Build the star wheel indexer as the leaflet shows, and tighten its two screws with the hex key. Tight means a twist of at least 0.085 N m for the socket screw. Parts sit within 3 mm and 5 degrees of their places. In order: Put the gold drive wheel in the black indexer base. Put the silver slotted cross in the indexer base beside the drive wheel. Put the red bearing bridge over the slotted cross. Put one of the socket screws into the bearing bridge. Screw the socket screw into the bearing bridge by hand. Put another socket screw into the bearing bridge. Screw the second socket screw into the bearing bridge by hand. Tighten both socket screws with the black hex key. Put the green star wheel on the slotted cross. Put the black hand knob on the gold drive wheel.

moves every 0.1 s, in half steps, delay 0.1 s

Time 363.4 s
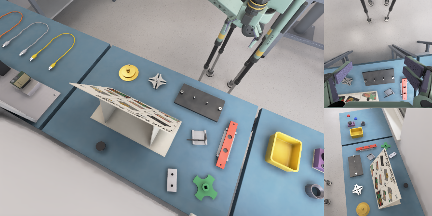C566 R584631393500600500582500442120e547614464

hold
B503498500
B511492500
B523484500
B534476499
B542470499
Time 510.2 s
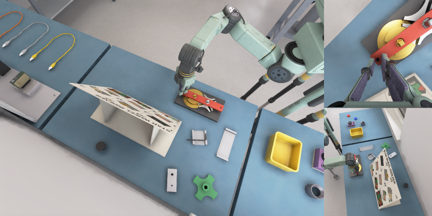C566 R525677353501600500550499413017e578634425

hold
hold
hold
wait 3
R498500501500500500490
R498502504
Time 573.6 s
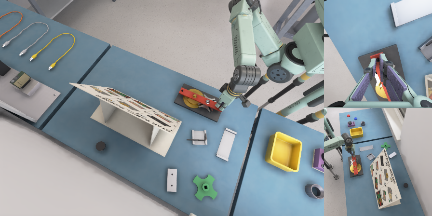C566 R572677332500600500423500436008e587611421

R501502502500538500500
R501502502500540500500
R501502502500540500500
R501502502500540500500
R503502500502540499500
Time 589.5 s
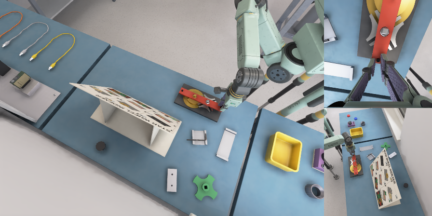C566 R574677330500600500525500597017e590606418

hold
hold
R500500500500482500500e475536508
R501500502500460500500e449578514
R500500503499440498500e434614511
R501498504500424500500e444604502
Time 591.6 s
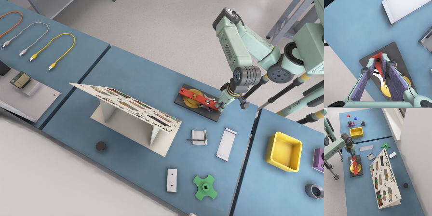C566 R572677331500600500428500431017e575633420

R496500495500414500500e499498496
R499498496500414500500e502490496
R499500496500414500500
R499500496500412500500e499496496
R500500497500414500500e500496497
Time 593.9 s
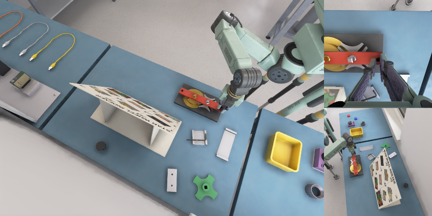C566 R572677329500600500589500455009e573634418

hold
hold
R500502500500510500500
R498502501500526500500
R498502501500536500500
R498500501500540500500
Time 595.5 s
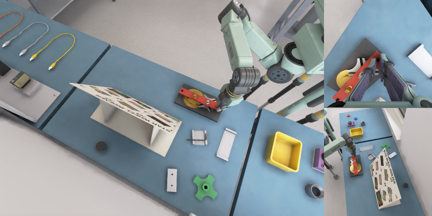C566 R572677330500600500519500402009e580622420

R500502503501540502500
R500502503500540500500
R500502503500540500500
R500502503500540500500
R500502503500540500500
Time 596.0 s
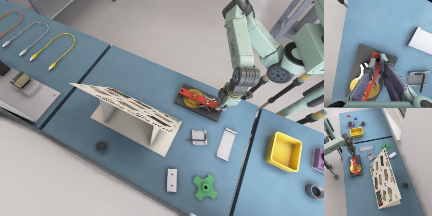C566 R571677331500600500482500402009e583617420

R500500503500540500500
R500502503501540502500
R500502503501540502500
R500502503500540500500
R500502503500540500500
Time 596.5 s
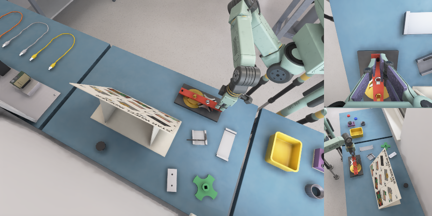C566 R572677331500600500447500415009e587612420

R500502503500540500500
R501502502501540502500
R501502502500540500500
R501502502500540500500
R501502502500540500500
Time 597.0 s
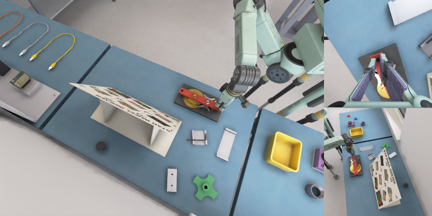C566 R572677332500600500417500444009e591607420

R501500502501540502500
R501502502500538500500
R501502502500540500500
R501502502500540500500
R501500502501540502500
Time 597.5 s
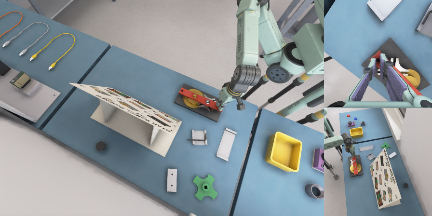C566 R572677332500600500403500474009e592605420

R501500502500540500500
R501502502502538499500
R501502502502538499500
R501502502500540500500
R501502502500540500500
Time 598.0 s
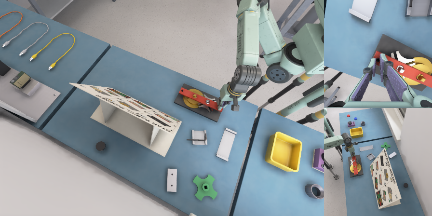C566 R573677332500600500401500515009e592605420

R503502500501540502500
R503502500501540502500
R503502500500540500500
R502502499502540499500
R502502499502540499500
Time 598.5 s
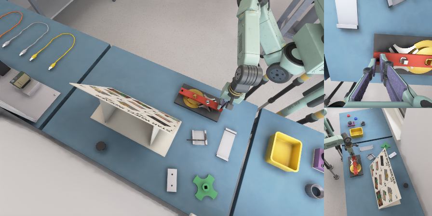C566 R574677332500600500412500547009e592605420

R502502499500538500500
R502502499500540500500
R502502499500540500500
R502502499500540500500
R502500499500540500500
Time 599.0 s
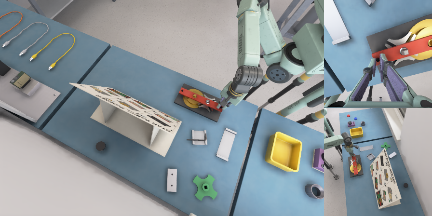C566 R574677332500600500435500576009e592605419

R502502499500538500500
R502502499500540500500
R502502499500540500500
R502502499500540500500
R502502499500538500500
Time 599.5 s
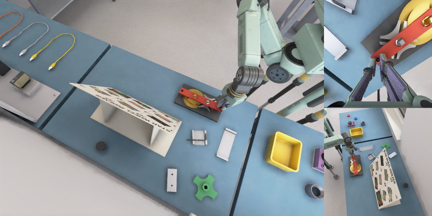C566 R574677331500600500467500594009e592605419

R502500499500538500500
R502502499500540500500
R502502499500542500500
R500502497500540500500
R499502498500540497500
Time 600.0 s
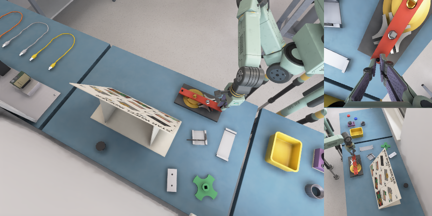C566 R575677331499600500504500600009e591605419

R499502498499540498500
R500502500500530500500
R500502500500514500500
hold
hold
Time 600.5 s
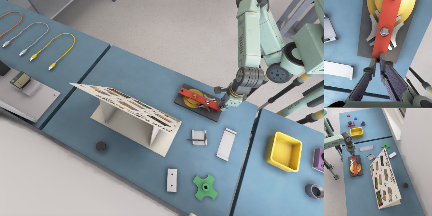C566 R574677330500600500525500597009e591605419

R500502500500500500508e490508501
hold
hold
hold
R500498500
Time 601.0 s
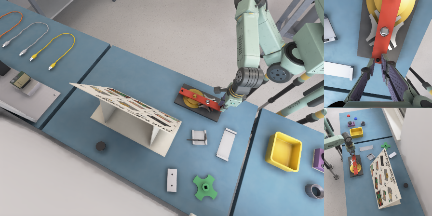C566 R574677330500600500525500597017e590606419

hold
hold
hold
R501500502500482500500e477534506
R501498502500462500500e449576511
R501500502500440500500e437604508
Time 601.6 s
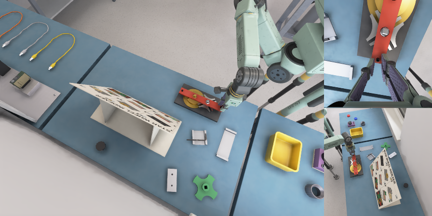C566 R575677331500600500516500599017e585613420

R501500504500422500500
R501500504500416500500e467560498
R500498503501414502500
R497500503503414500500
R497500503502414499500
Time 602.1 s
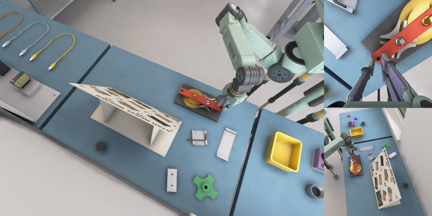C566 R575677332500600500446500584017e576630420

R497500503500414500500e497514500
R497500503500416500500e503502503
R497500503500414500500e505492503
R496500501500414500500e501500502
R496502501500414500500e497506500
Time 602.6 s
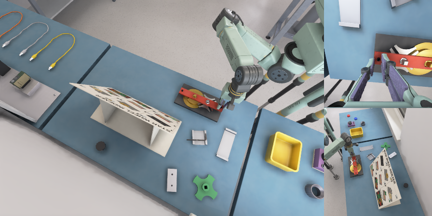C566 R573676332500600500401500512017e575633421

R496500501500414500500e503496500
R494500499500416500500e500500500
R496500498500416500500e499502498
R497500497500414500500e497500497
R497500497500412500500e500492497
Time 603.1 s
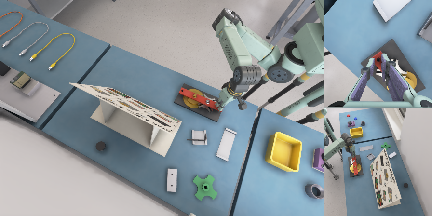C566 R572677332500600500417500444017e575633420

R497500497500412500500e500496497
R497500497500414500500e496506495
R497500497500414500500e497500497
R499500496500414500500
R499500496500414500500e499496496
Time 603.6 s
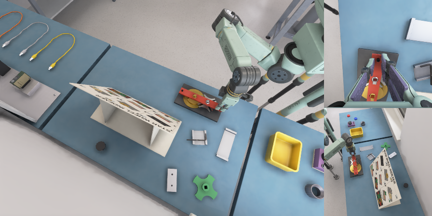C566 R572676331500600500483500401017e574633419

R501500494500414500500e499496496
R502500496500412500500e499500496
R502500496500412500500e497500497
R502500496500414500500e493506495
R502500496500416500500e500494497
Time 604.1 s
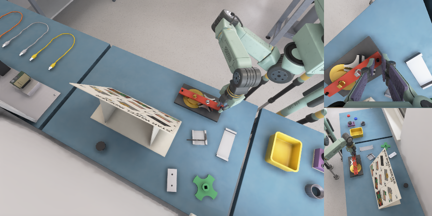C566 R572676330500600500559500420017e573633418

R503500497500432500500e503494500
R502498499500452500500
R502498499500472500500
hold
hold
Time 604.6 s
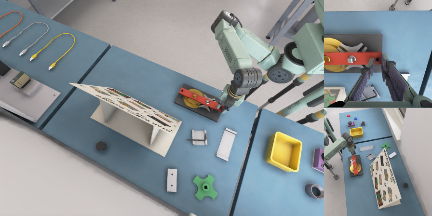C566 R573676329500600500590500455017e573634417

hold
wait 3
R498504501500500500491
R498506501
hold
hold
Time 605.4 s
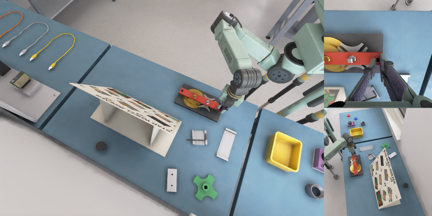C566 R572677329500600500589500455009e573634417

hold
R500502500500500500497
hold
hold
R500500500500510500500
R498500501500526500500
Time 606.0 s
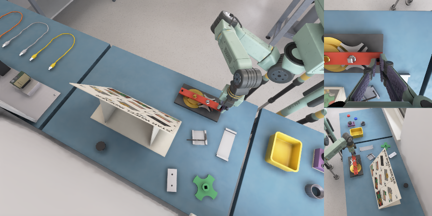C566 R573677329500600500589500455009e573634418

R498502501500536500500
R498502501498540501500
R498500501498540501500
R497500500500540500500
R498502501500540500500
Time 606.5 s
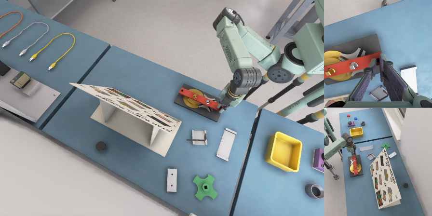C566 R572677330500600500569500427008e575629419

R498502501500540500500
R498502501500538500500
R498502501500540500500
R498502501500540500500
R498500501500540500500
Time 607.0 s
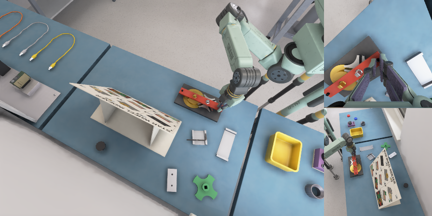C566 R572677330500600500534500406008e578625420

R498500501500540500500
R498502501500540500500
R498502501500540500500
R498502501500540500500
R498502501500538500500
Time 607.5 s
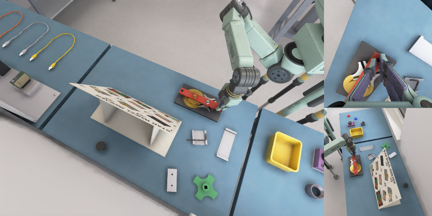C566 R572677330500600500500500400008e581620420

R500500503500538503500
R500500503501540502500
R500502503500540500500
R500502503500540500500
R500502503500540500500
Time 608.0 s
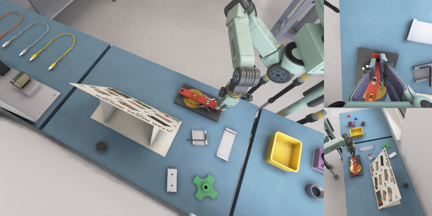C566 R572677331500600500464500407008e584615421

R500502503500540500500
R500502503500540500500
R500500503501540502500
R500502503501538502500
R500502503501540502500
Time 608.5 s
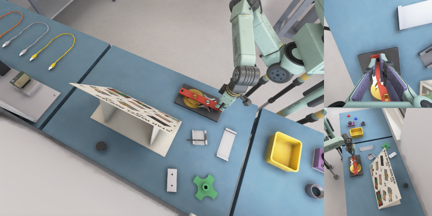C566 R572677331500600500432500426008e588609420

R500502503500540500500
R500500503500540500500
R500502503500540500500
R501500502501540502500
R501500502501540502500
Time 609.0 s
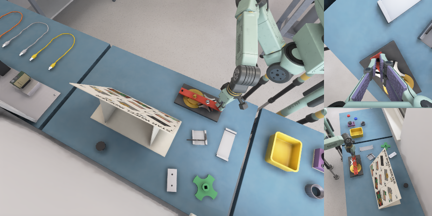C566 R572677332500600500410500456008e592605420

R501502502500540500500
R501502502500540500500
R501500502502538499500
R501500502502540499500
R501502502500540500500
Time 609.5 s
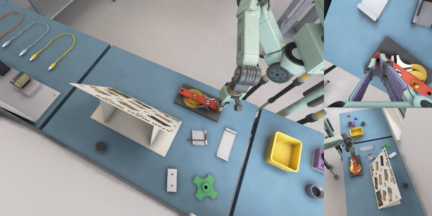C566 R573677332500600500400500492008e592605420

R501502502501540502500
R501500502501540502500
R501500502500540500500
R503502500500540500500
R503502500500538500500
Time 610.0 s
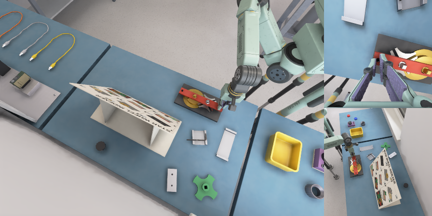C566 R573677332500600500405500530008e592604420

R501502502502538499500
R503502500502540499500
R503502500500540500500
R503500500500540500500
R503502500500540500500
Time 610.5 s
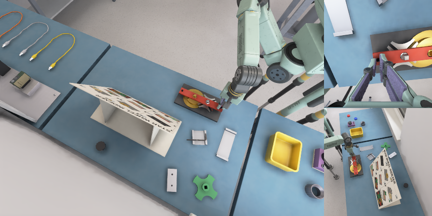C566 R574677332500600500422500562008e592604420

R503502500502540499500
R503500500502540499500
R502500499502540499500
R503502500500538500500
R502502499500538500500
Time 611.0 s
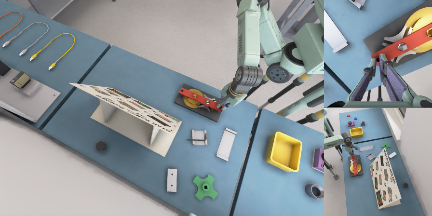C566 R574677331500600500450500587008e592604419

R502502499500540500500
R502502499500540500500
R502502499500538500500
R502500499502538499500
R502500499502540499500
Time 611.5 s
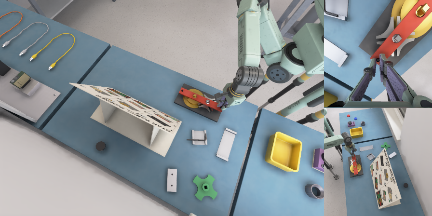C566 R574677331500600500485500599008e591604419

R502502499500540500500
R502502499500540500500
R502502499500540500500
R502502499500530500500
hold
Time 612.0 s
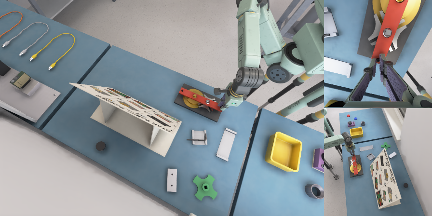C566 R574677330500600500522500598008e591604418

hold
hold
R500500500500500500500
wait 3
R500500500500500500509
hold
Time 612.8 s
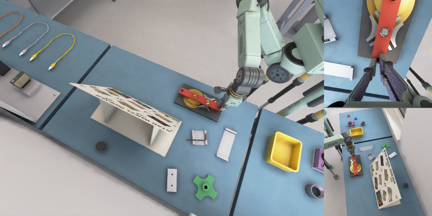C566 R574677330499600500525500597008e591604418

hold
hold
hold
hold
R501500502499482498500e475536508
R501500502500460497500e449578514
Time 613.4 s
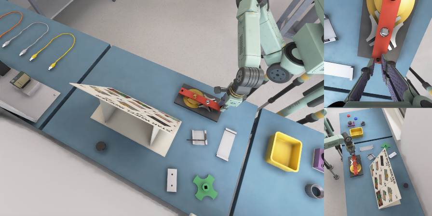C566 R574677330499600500524500597017e589607419

R501502502500438500500e430614509
R500502503501424502500e440606503
R500502503500416500500
R500500503500414500500e483534498
R498500504501414502500
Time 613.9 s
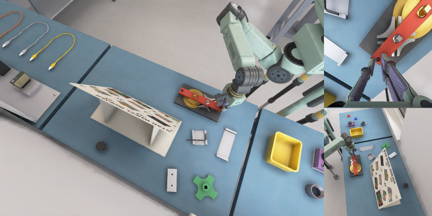C566 R574677331500600500460501592017e577629421

R499500506501414502500
R497500503502414499500e494518499
R496500501502416499500e499506498
R497500503500414500500e497506500
R496500501500412500500e498500501
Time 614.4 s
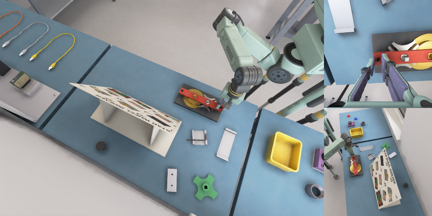C566 R574677332500600500406500535017e575634420

R496500501500414500500e500500500
R496500501500414500500e499504498
R496498498500414500500e503494500
R496500498500414500500e500496497
R496500498500414500500e502492499
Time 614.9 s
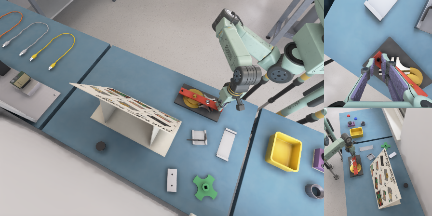C566 R572677332500600500409500458017e575633420

R496500498500412500500
R497500497500412500500e500498497
R499500496500414500500e499498496
R499500496500416500500e496502495
R499500496500414500500e497500497
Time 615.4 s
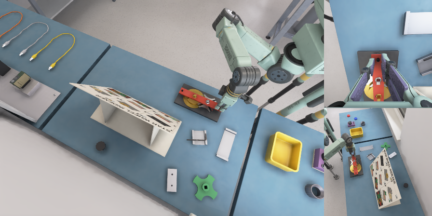C566 R572677331500600500468500405017e574633419

R499502496500414500500e499496496
R501500494500414500500e500492497
R502498496500414500500
R502498496500414500500e499496496
R502500496500414500500e497498497
